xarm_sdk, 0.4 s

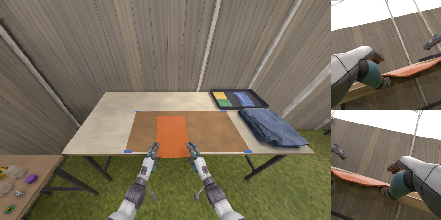R 473 -162 806, 76 39 -51, 56 -1 83, 70, tips 22 51 152, 31 139 150, 6 143 152. L 471 56 807, 77 -39 -52, -56 0 -83, 70, tips 22 -50 152, 31 -139 150, 6 -143 153. Base. Head 0 42. Camera 118 0 1551, 74 0 -67, 0 -100 0
right.set_servo_cartesian([472.9, -162.1, 806.3, 121.8, -13.0, 109.4])
right.set_gripper_position(498)
right.move_thumb(22.2, 50.6, 152.2)
right.move_index(31.3, 138.6, 150.0)
right.move_middle(6.2, 142.8, 152.5)
left.set_servo_cartesian([470.5, 56.5, 807.4, -121.9, -12.7, -109.0])
left.set_gripper_position(501)
left.move_thumb(22.2, -50.5, 152.2)
left.move_index(30.8, -138.8, 149.9)
left.move_middle(6.1, -143.1, 152.6)
base.move(0.0, 0.0, 0.0)
head.move(-0.1, 42.0)

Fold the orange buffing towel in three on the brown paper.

right.set_servo_cartesian([473.7, -162.0, 810.2, 121.7, -13.0, 109.4])
right.move_thumb(22.4, 50.6, 152.3)
right.move_index(31.4, 140.1, 149.5)
right.move_middle(6.3, 142.8, 152.4)
left.set_servo_cartesian([471.7, 56.4, 812.0, -121.8, -12.7, -109.0])
left.move_thumb(22.1, -50.6, 152.2)
left.move_index(30.9, -140.9, 148.9)
left.move_middle(6.2, -143.1, 152.6)
base.move(-0.1, 0.0, 0.0)
head.move(-0.1, 41.9)
